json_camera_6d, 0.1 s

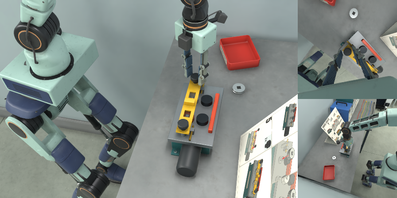R 137 -74 1027, 10 66 75, 69 50 -53, 40. Camera 862, -10 -66 -74
{"arm": {"position": [0.137, -0.074, 1.027], "rotation": [0.720, -0.564, 0.404, 0.687, 0.498, -0.530], "gripper": 0.040}}

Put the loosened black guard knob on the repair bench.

{"arm": {"position": [0.136, -0.074, 1.028], "rotation": [0.952, -0.279, 0.129, 0.292, 0.692, -0.660], "gripper": 0.040}}
